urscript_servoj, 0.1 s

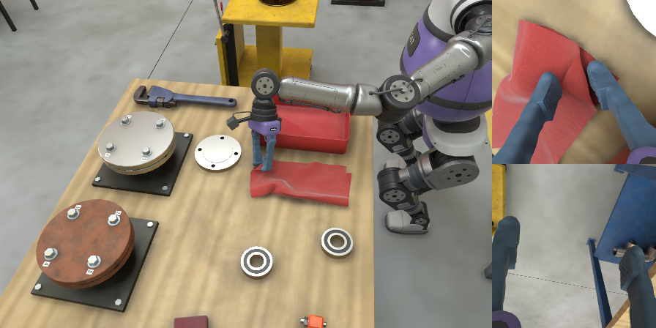R joints 119 9 -91 81 -62 98 -106, 445 5 201, 0 0 -100, 0 100 0, 100. L joints 78 48 -60 49 -139 99 33, 589 631 26, -2 48 -88, 66 -65 -37, 29. Torso joints 161. Camera 455 1271 809, 17 -62 -77, -98 -20 -6
servoj([2.0718, 0.1576, -1.5829, 1.4097, -1.0899, 1.7111, -1.8575]) # right
rq_move(0) # right
servoj([1.3598, 0.8404, -1.0387, 0.8503, -2.4308, 1.7256, 0.5846]) # left
rq_move(182) # left
set_torso([0.161])

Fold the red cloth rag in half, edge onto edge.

servoj([1.3723, 0.8243, -1.0424, 0.8361, -2.4341, 1.7319, 0.5833]) # left
rq_move(172) # left
